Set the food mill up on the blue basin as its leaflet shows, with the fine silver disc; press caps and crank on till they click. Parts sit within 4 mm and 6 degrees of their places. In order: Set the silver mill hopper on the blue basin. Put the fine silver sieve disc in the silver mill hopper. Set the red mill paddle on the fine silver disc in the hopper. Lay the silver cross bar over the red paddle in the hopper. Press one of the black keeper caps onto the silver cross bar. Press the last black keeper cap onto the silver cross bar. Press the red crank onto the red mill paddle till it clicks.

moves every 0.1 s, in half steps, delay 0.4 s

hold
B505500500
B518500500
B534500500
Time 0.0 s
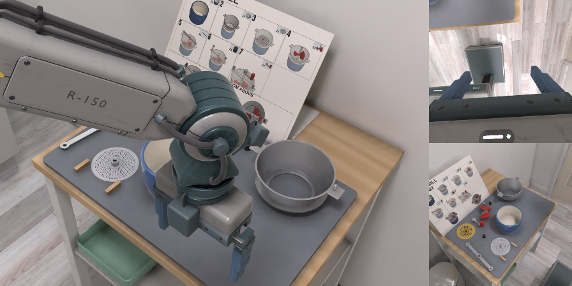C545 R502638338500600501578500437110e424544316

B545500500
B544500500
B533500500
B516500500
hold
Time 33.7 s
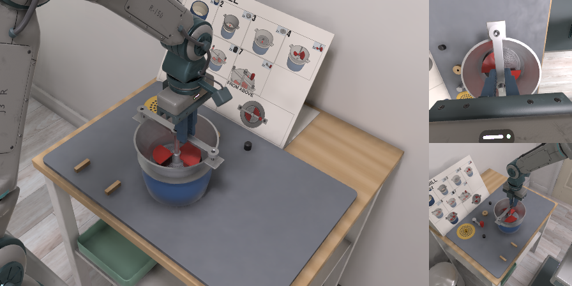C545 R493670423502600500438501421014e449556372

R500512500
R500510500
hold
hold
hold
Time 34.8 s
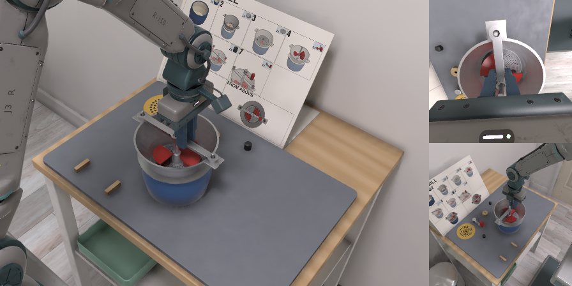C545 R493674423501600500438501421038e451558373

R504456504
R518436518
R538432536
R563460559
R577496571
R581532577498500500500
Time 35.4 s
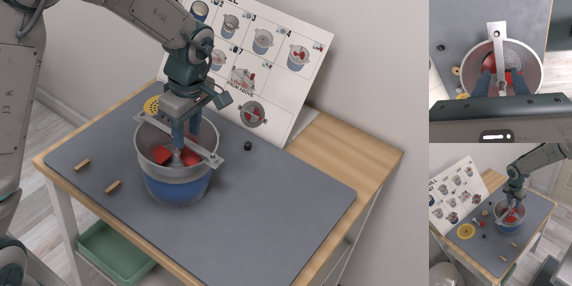C545 R493668424501600501438501421038e450556371

R577550573
R571564567500502500500
R567574563
R563584559
R556592553
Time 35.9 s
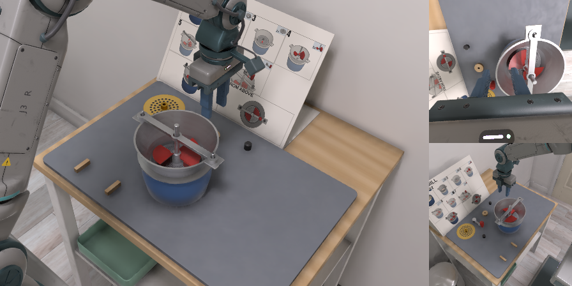C545 R511665439501600499438500422038e461568384

R544598540
R532598526
R518580514
R508558506
R502528502
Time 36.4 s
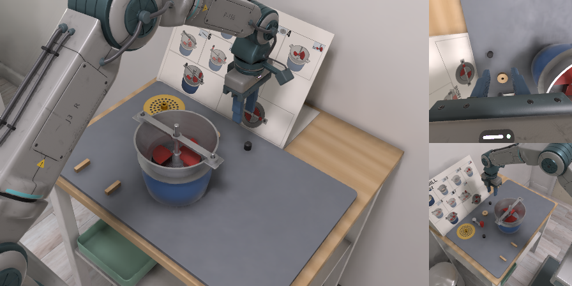C545 R527684454500600499437500422038e474591398

R500510502
hold
hold
hold
hold
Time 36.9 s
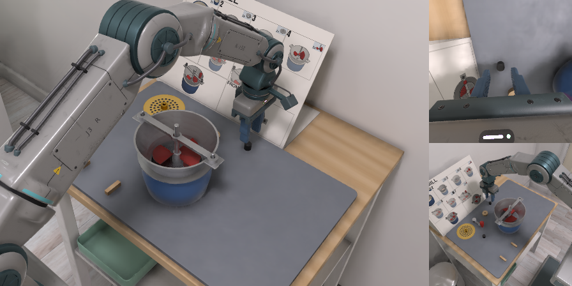C545 R530700457501600500437500422038e478600401

R498514498500502500500
R496528498
R496538498
R500534500
R500530500
R500524500
R500514500
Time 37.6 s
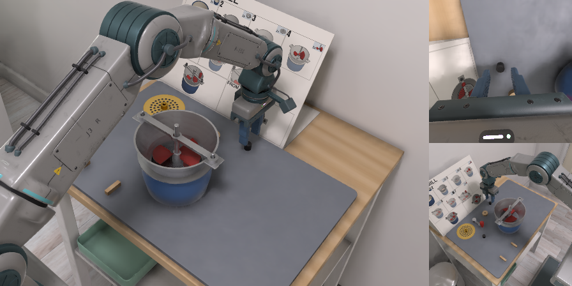C545 R529703457501600500437500423038e478602402

hold
hold
R500500500500500500462
hold
hold
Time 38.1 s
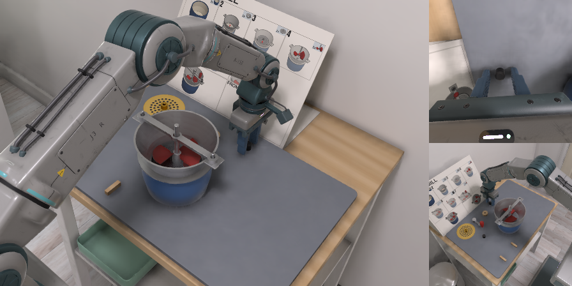C545 R529709457501600500437500423038e479605403

hold
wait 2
R500482500
R498460498
R498430496
R496410492
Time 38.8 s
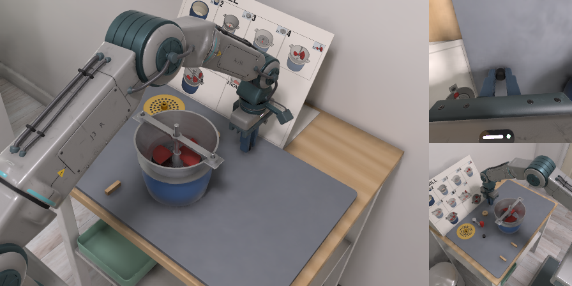C545 R529709457501600500437500423017e479605403

R494398484
R488396476
R484398466
R478400458
R472408448
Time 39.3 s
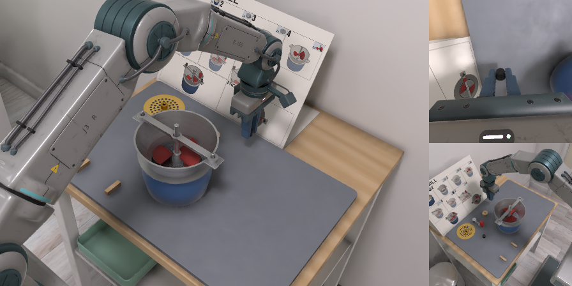C545 R528689455501600500437501423017e475593399

R465414438
R463426428
R461436420
R457452412
R453464408
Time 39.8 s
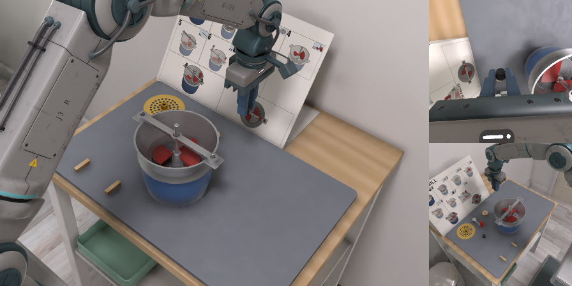C545 R522668444501600500437501423017e466573387

R451488404
R455512410
R469536436
R484548466
R494546488
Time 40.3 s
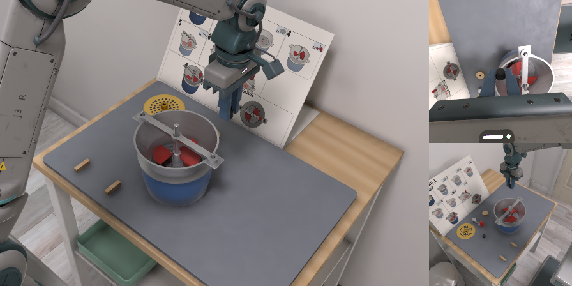C545 R511656422501600500437501423017e455557370

R500534496
R500518498
hold
hold
hold
